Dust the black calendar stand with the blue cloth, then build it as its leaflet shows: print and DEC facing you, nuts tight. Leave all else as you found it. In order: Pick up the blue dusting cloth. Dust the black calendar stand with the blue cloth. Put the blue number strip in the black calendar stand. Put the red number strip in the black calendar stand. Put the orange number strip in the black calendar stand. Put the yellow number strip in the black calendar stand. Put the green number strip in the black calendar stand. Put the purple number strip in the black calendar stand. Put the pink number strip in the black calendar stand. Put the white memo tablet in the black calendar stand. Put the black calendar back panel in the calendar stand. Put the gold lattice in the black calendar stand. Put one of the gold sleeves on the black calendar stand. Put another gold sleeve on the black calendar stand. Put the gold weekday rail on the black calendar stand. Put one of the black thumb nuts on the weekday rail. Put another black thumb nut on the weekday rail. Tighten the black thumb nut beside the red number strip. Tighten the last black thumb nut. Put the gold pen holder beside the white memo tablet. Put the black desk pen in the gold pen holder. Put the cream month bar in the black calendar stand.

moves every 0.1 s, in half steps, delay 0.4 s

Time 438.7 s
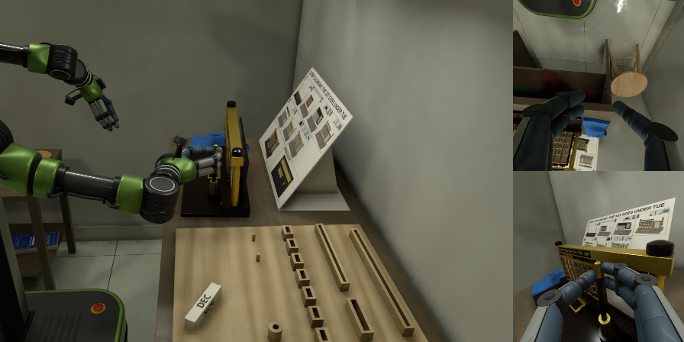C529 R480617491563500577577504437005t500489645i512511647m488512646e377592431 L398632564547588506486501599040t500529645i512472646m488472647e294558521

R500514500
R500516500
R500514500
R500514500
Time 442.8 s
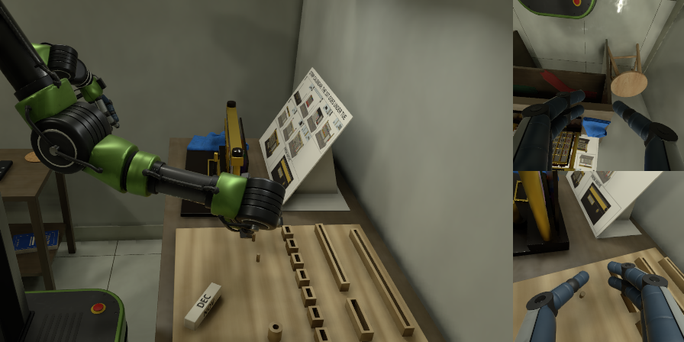C529 R515637450536561570592464485026t500478646i512521647m488521646e425580423 L398632564547588506486501599040t500529645i512472646m488472647e294558521

R490500384439446495500
R467500392439446496500
R442498401441444496500
R417494411443444496500
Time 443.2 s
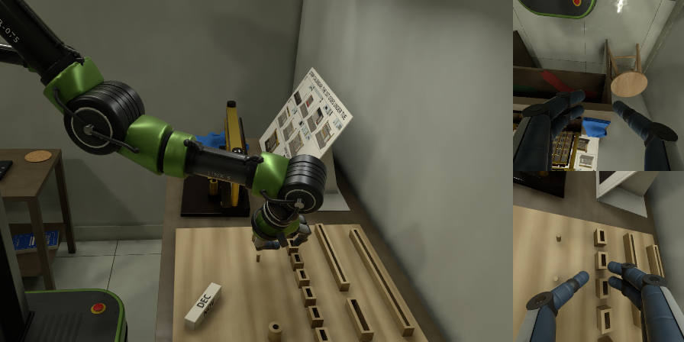C529 R525637432525580554588458521026t500478646i512521647m488521646e441568420 L398632564547588506486500599040t500529645i512472646m488472647e294558521

R392490424445442494500
R370486436447440493500
R349484449450440491500
R336482456452440491500
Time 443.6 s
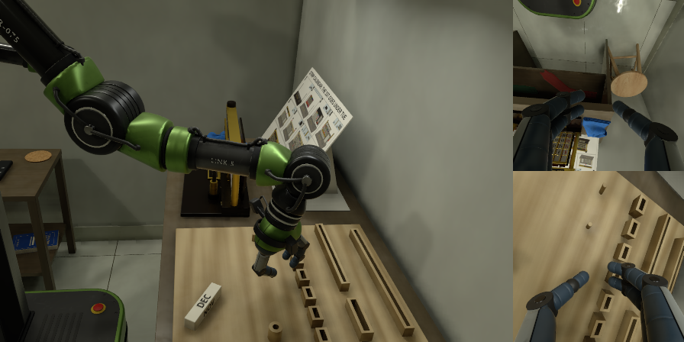C529 R518637412514595529572470562026t500478646i512521647m488521646e438571421 L398632564547588506486500599040t500529645i512472646m488472647e294558521

R346488467458448492500
R374498477469458492500
R413504488479472495500
R451506495
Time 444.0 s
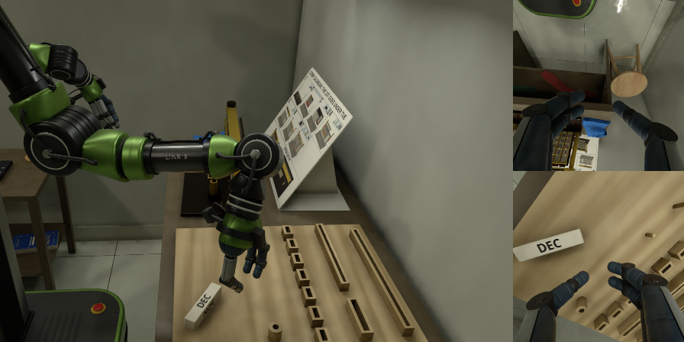C529 R501635403513599509550486585026t500478646i512521647m488521646e421582425 L398632564547588506486500599040t500529645i512472646m488472647e294558521

hold
hold
hold
hold
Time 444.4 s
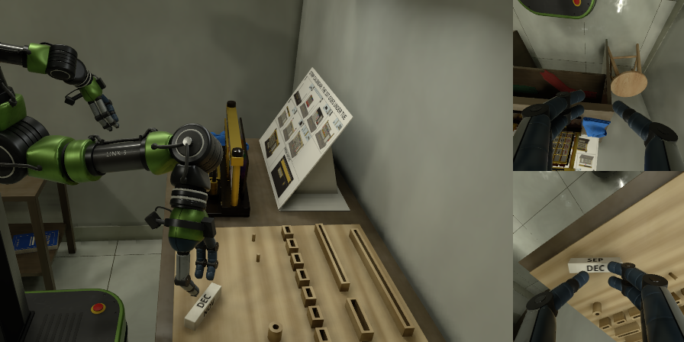C529 R482634399516599496530499595026t500478646i512521647m488521646e395591429 L397632564547588506486501599040t500529645i512472646m488472647e294558521

hold
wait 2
R498500500
hold
hold
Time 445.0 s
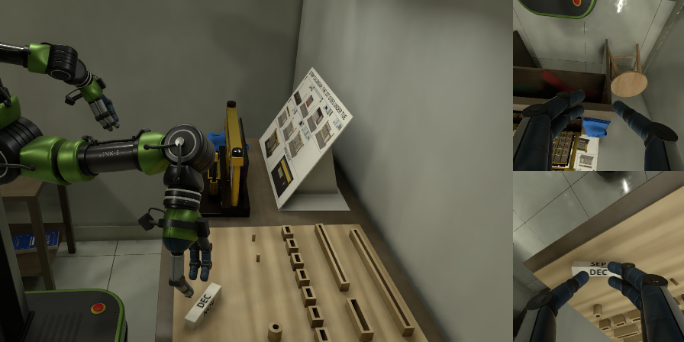C529 R481635399517598495529500596026t500478646i512521647m488521646e392591429 L398632564547588506486500599040t500529645i512472646m488472647e294558521

R498502500t500499500i500501500m500501501
R500506500t500491500i500509500m500510501
R500512500500498500500t500483500i500517500m500518500
R502518498t500476500i500524500m500524500
R504522497t500473500i500527500m500527500
R504526497t500472500i500529500m500528500
R506530499t500477499i500524499m500524499
R506536499m500515499
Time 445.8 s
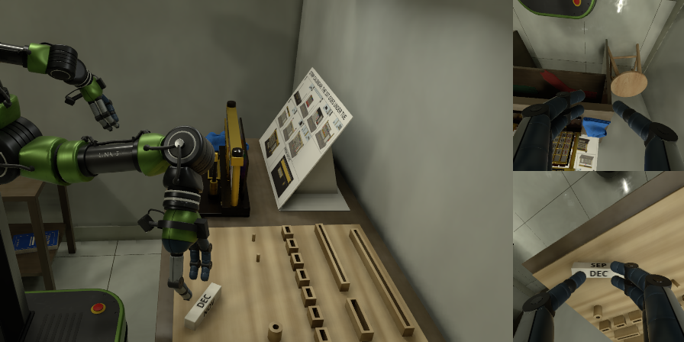C529 R481636399517598495528500596040t500470646i512528647m488528647e392591429 L398632564547588506486501599040t500529645i512472646m488472647e294558521

R506538499
R504528499
Rt500499500
hold
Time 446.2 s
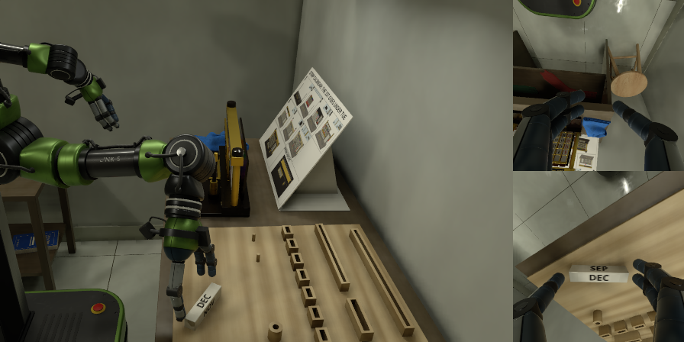C529 R481640398516599495528500596105t500438646i512561648m488560647e392591429 L398632564547588506486500599040t500529645i512472646m488472647e294558521

hold
hold
Rt500512500m500488501
Rm500483502
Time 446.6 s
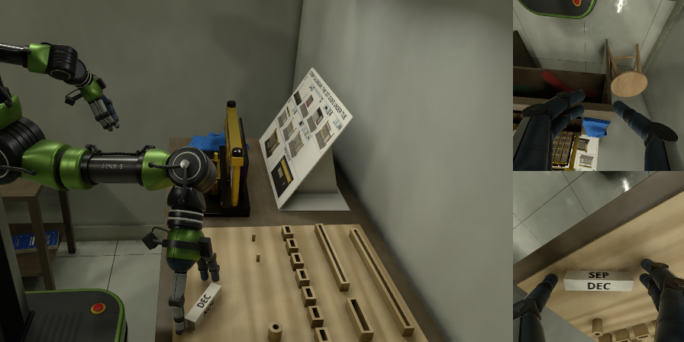C529 R482645398516599495528500596118t500432645i512567647m488567647e392591429 L398632564547588506486500599040t500529645i512472646m488472647e294558521

Rm500484502
Rt500503500m500486500
Rt500503501m500484500
Rt500505501m500481500
Rt500508501m500478499
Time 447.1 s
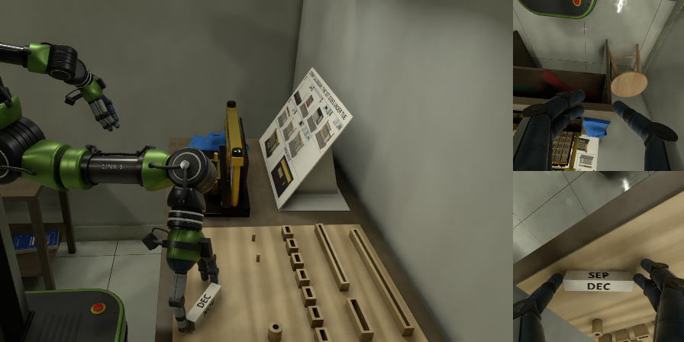C529 R482645398517598495528500596103t500441645i512567647m488556648e392591429 L398632564547588506486500599040t500529645i512472646m488472647e294558521

Rt500512501m500476499
Rt500516502
Rt500521502
hold
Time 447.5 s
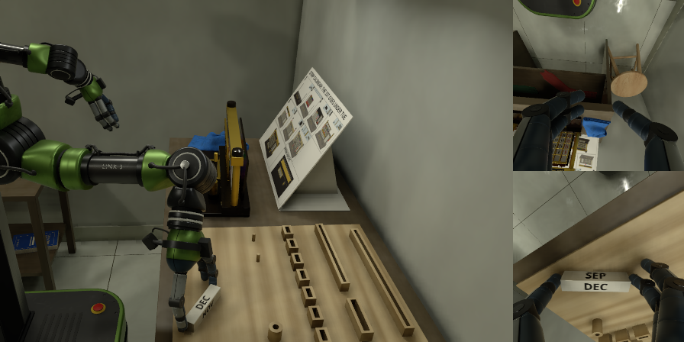C529 R482645398517598495528500596103t500439645i512567647m488551648e392591429 L398632564547588506486500599040t500529645i512472646m488472647e294558521

hold
hold
hold
hold
R500498500
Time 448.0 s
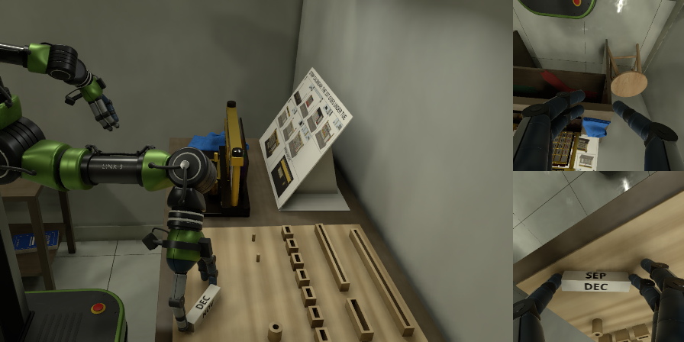C529 R482645398517598495528500596101t500441645i512567647m488551648e392591429 L398632564547588506486500599040t500529645i512472646m488472647e294558521

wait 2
R500482500
R500466500
R500456500
R500456500
R498468500
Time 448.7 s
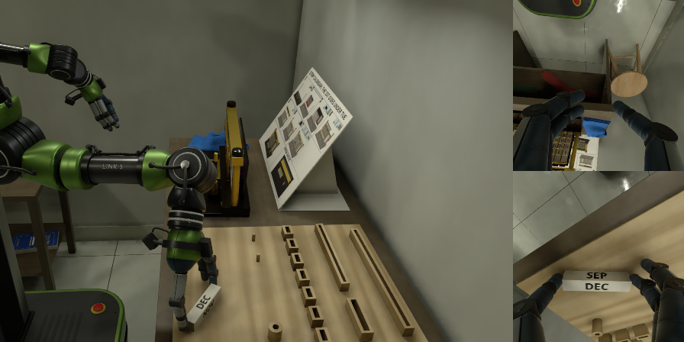C529 R482645398517598495528500596101t500441645i512567647m488552648e393591429 L398632564547588506486500599040t500529645i512472646m488472647e294558521

hold
hold
hold
hold
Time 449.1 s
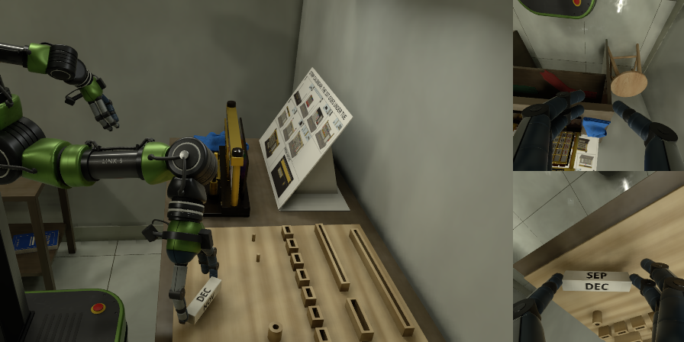C529 R482640398517598495528500596101t500441645i512567647m488552648e393591429 L398632564547588506486500599040t500529645i512472646m488472647e294558521

hold
R500490500e498490500 L498490500e500490500
R500472500e498474500 L498472500e500474500
R500452500e500458500 L498452500e500456500
R498438500e500448500 L500438500e498446500
R498434500e500444500 L500436500e498442500
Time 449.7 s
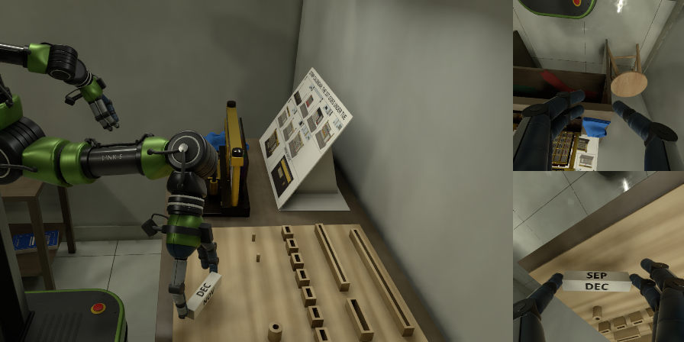C529 R482637398517598495528500596101t500441645i512567647m488552648e393591429 L398632564547588506486500599040t500529645i512472646m488472647e294558521

R498436500e500442500 L500438500e500442500
R500448500e498442500 L498450500e502444500
R500466500e498456500 L498468500e502458500
hold
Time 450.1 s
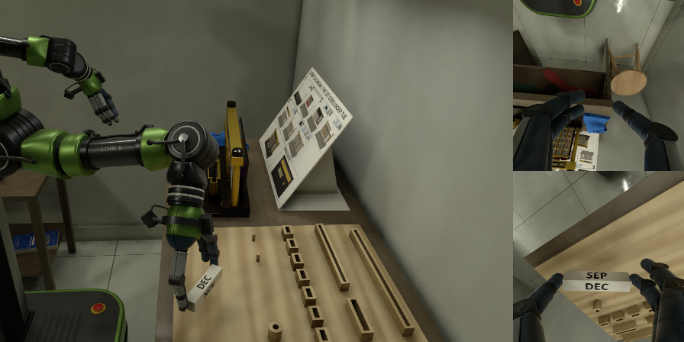C529 R482631398517598495528500596101t500441645i512567647m488552648e393586429 L398626564547588506486500599040t500529645i512472646m488472647e294553521

hold
R498498502
hold
hold
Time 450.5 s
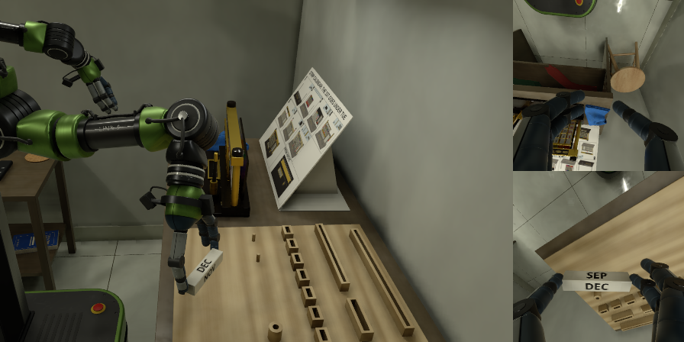C529 R482623398517598495528500596101t500441645i512567647m488552648e393577429 L398618564547588506486501599040t500529645i512472646m488472647e294544521

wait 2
B508503500
B521507500
B534511500
B538512500
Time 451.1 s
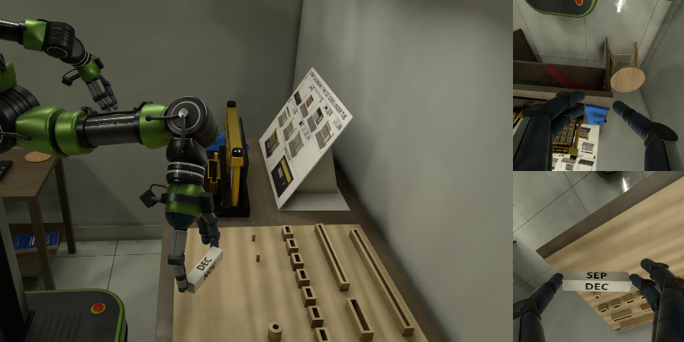C529 R482622398517598495528500596101t500441645i512567647m488552648e393576429 L398617564547588506486501599040t500529645i512472646m488472647e294543522

B534510500
B520506500
hold
hold
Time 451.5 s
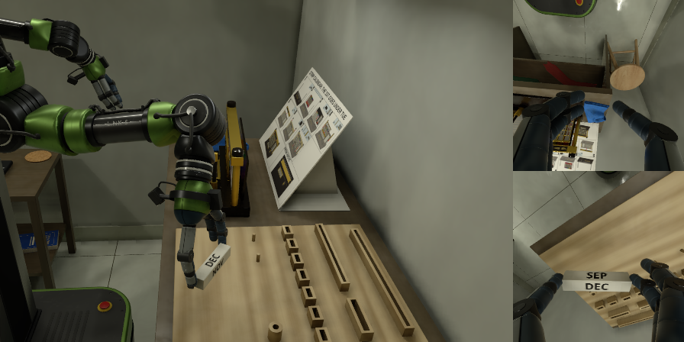C529 R488622401517598495528500596101t500441645i512567647m488552648e400576432 L403617566548588506486500599040t500529645i512472646m488472647e301543525

hold
hold
hold
hold
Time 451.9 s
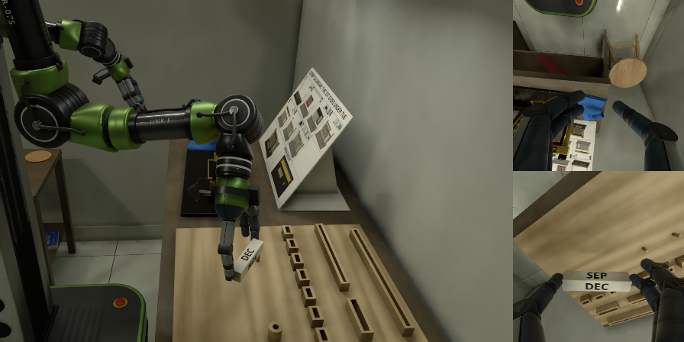C529 R500623407516599494528501596101t500441645i512567647m488552648e409576437 L416618572546588506486501599040t500529645i512472646m488472647e310543529

hold
hold
hold
hold
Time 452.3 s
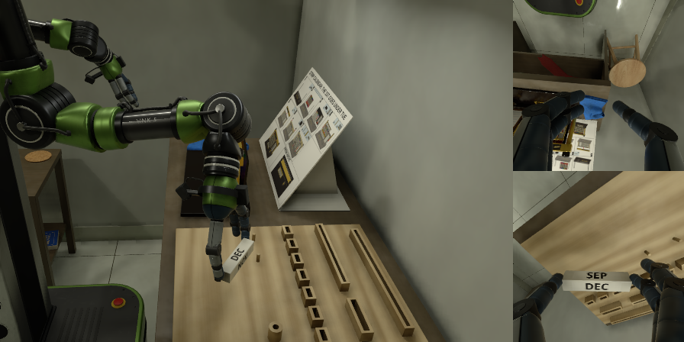C529 R497622405517598495528500596101t500441645i512567647m488552648e408576436 L412617571547588506486500599040t500529645i512472646m488472647e309543529

hold
hold
hold
R493500509501484506500
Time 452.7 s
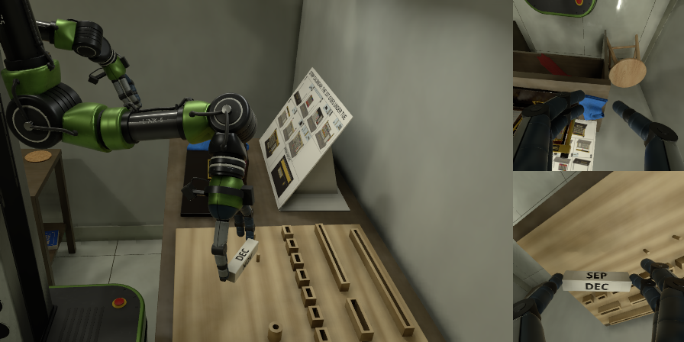C529 R498622406517598495528500596101t500441645i512567647m488552648e409576437 L413617571547588506486501599040t500529645i512472646m488472647e309543529

R482500519502468514500
R470500530501448520500
R461500542496436527500
R455500551490430528500
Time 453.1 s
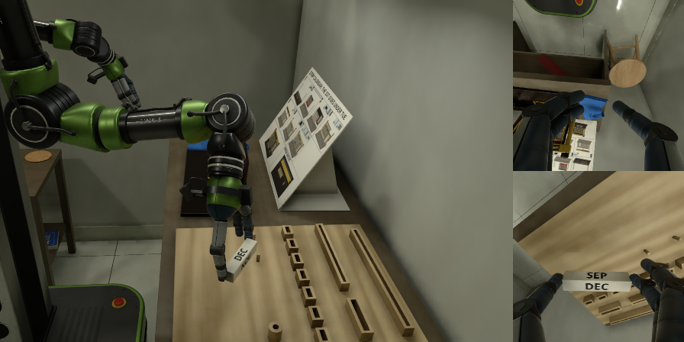C529 R498622406516599495528500596101t500441645i512567647m488552648e408576437 L413617571547588506486501599040t500529645i512472646m488472647e309543529

R450498558484428529500
R446500562482426527500
R444500564477426523500
R443502569475426522500
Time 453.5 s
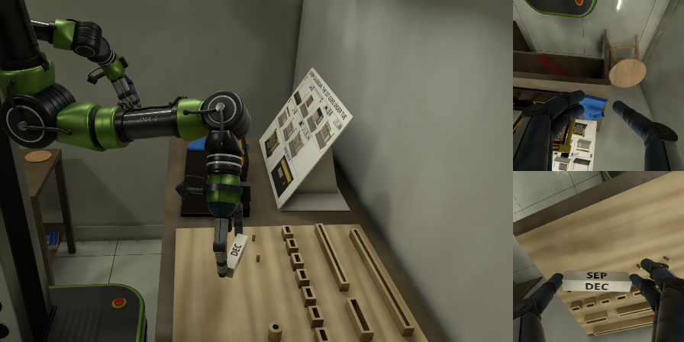C529 R494623409508600498506501600101t500441645i512567647m488552648e405576437 L413617571547588506486500599040t500529645i512472646m488472647e309543529

R442504573473426520500
R442506577472426518500
R445508581472426516500
R447510582472426516500
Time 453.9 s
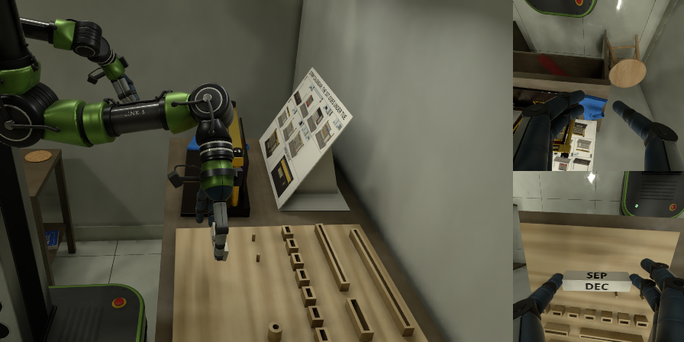C529 R486623419496599489466509594101t500441645i512567647m488552648e397577438 L413617571547588506486500599040t500529645i512472646m488472647e309543529

R449512584470426514500
R451514586470428514500
R453516585469428512500
R455518585469428510500
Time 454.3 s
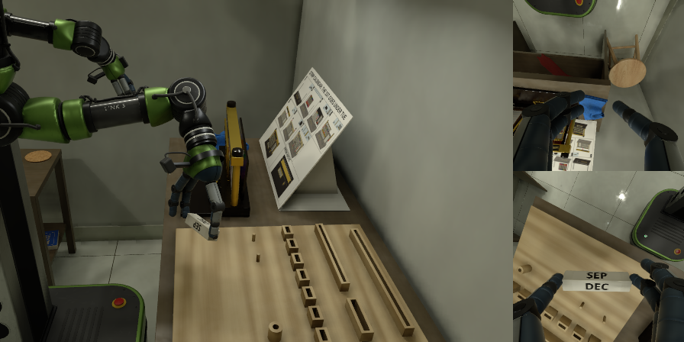C529 R476624432494595469427517566101t500442645i512567647m488552648e383576434 L413617571547588506486501599040t500529645i512472646m488472647e309543529

R457520583467428509500
R461520580467428507500
R464522578464428505500
R468522575464428501500
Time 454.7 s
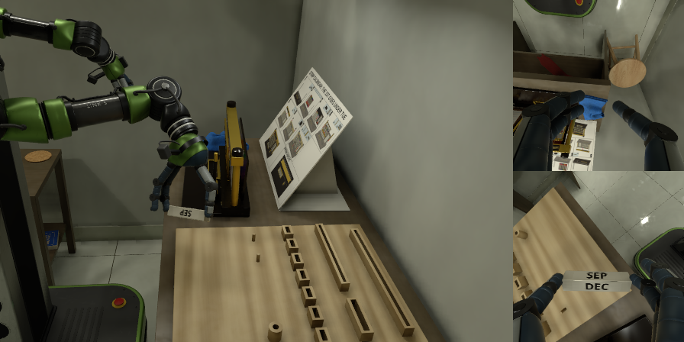C529 R470625443501589454408519534101t500442645i512567647m488552648e380575429 L413617571547588506486501599040t500529645i512472646m488472647e309543529

R474524576464428499500
R479524578463428497500
R485522579463428495500
R492522584465428493500
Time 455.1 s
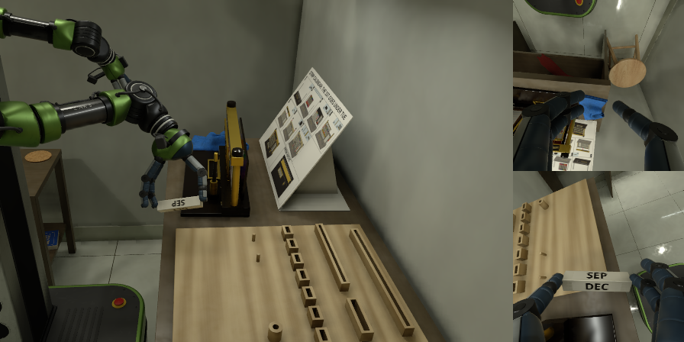C529 R463628457522577441402517487101t500442645i512567647m488552648e382574420 L413617571547588506486501599040t500529645i512472646m488472647e309543529

R499520591466428491500
R506518600466428489500
R511516609468428486500
R519512619469428484500
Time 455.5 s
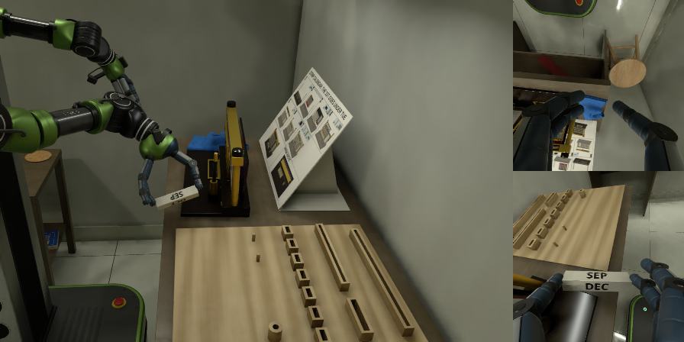C529 R460631469547564439416512447101t500442645i512567647m488552648e387574418 L413617571547588506486501599040t500529645i512472646m488472647e309543529

R526512628471426484500
R534510639473426482500
R538508644473426480500
R546508651477426477500
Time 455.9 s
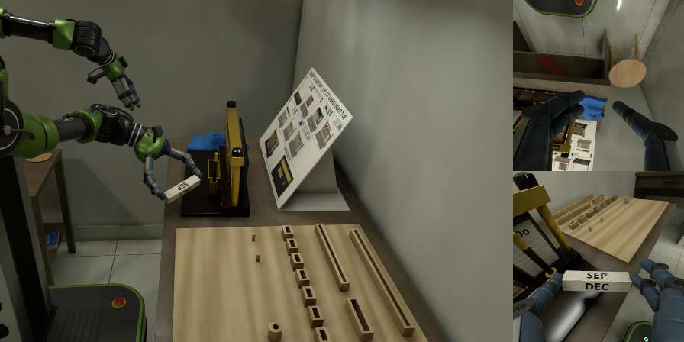C529 R462633483570551450439505421101t500442645i512567647m488552648e390575420 L413617571547588506486501599040t500529645i512472646m488472647e309543529

R547510649479428477500
R539520622483442482500
R528530585488458488500
R517526546
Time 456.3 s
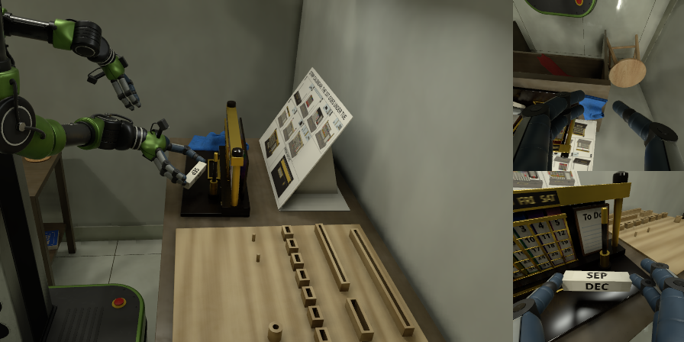C529 R467635504589537474474495403101t500442646i512567647m488552648e392576426 L413617571547588506486501599040t500529645i512472646m488472647e309543529

R509516521
R503506508
R500502500500498502500
hold
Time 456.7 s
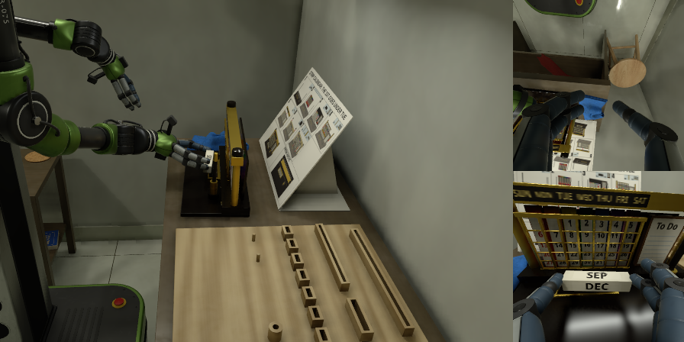C529 R473637525597525502506486401101t500442645i512567647m488552648e394577437 L413617571547588506486501599040t500529645i512472646m488472647e309543529

hold
hold
hold
hold
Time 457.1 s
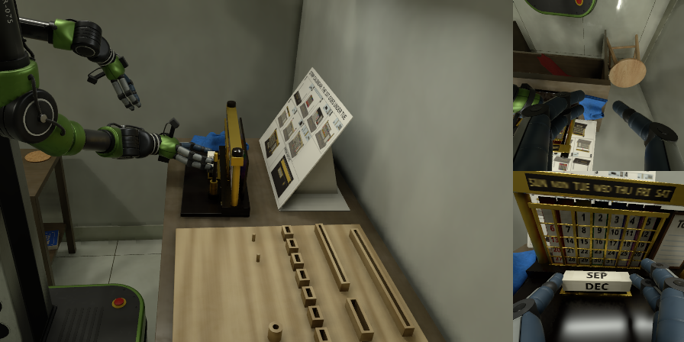C529 R474639528597524507511485402101t500442646i512567647m488552648e395577439 L413617571547588506486501599040t500529645i512472646m488472647e309543529

R502500500
R504498497
hold
R502498498
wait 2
R500500498500500502500
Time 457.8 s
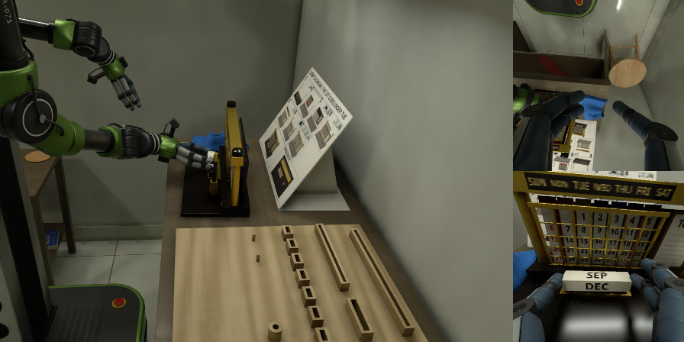C529 R474639528597525507511485402101t500442646i512567647m488552648e395577439 L413617571547588506486501599040t500529645i512472646m488472647e309543529

R501500496499498506500
R503500495499498508500
R504504497499498510500
R504508499499498510500
R504508501500500512500
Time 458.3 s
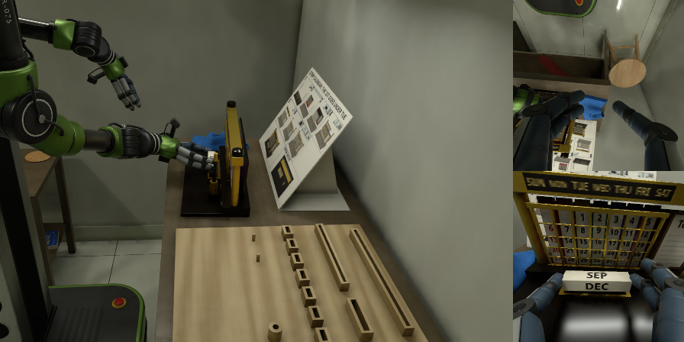C529 R474639528597525507511485402101t500442645i512567647m488552648e395577438 L413617571547588506486501599040t500529645i512472646m488472647e309543529

R505508503499500510500
R505504507499500506500
R507504507
R505504505502500498500
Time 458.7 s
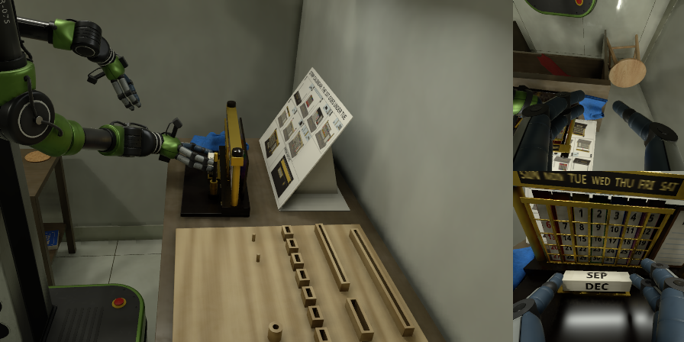C529 R475640527595530508513485402101t500442645i512567647m488552648e395577437 L413617571547588506486501599040t500529645i512472646m488472647e309543529

R502506500505500493500
R499510496506500487500
R495510497508500485500
R494510497508500483500
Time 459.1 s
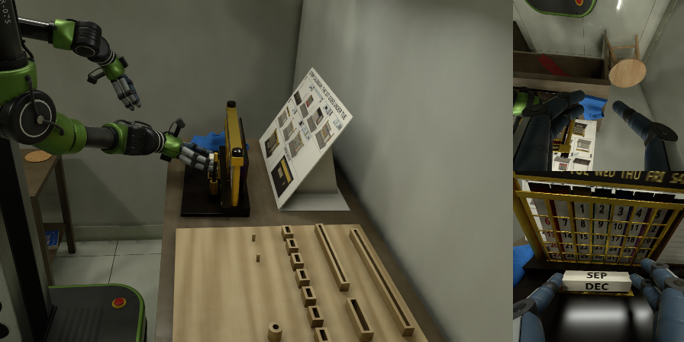C529 R476641528594533508514485402101t500442645i512567647m488552648e395577438 L413617571547588506486501599040t500529645i512472646m488472647e309543529

R494508497508498485500
R496504499
hold
hold
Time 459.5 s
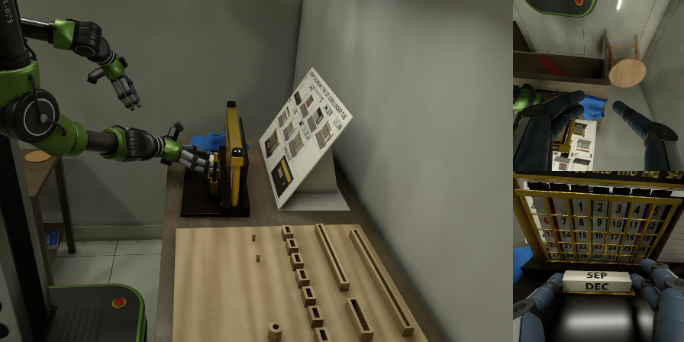C529 R476642528596527508512487402101t500442646i512567647m488552648e396577440 L413617571547588506486501599040t500529645i512472646m488472647e309543529

hold
hold
hold
hold
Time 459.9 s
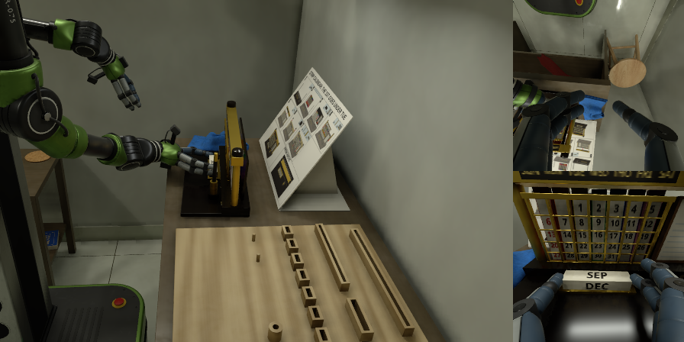C529 R475643528597522510512489401101t500442646i512567647m488552648e396577442 L413617571547588506486501599040t500529645i512472646m488472647e309543529

R498500498
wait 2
Rt500501500m500482500
R498500500500500500500m500495500
Rt500499500i500501500m500501500
R498500500t500500501i500503500m500503500
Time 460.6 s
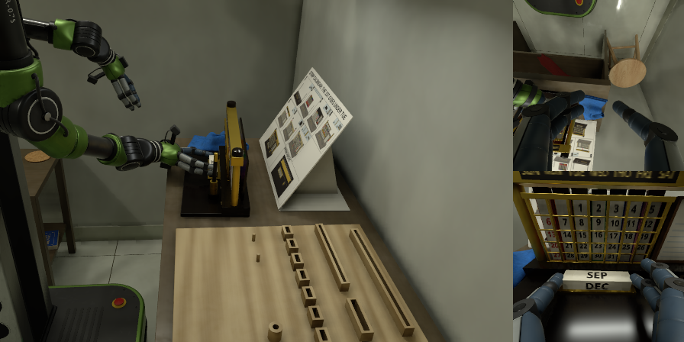C529 R475643528597521510512489401101t500442646i512567647m488552648e396577442 L413617571547588506486501599040t500529645i512472646m488472647e309543529

Rt500498500i500504500m500504500
R494498499t500496500i500505500m500505500
R473494496t500492500m500511500
R450488491i500499500m500510499
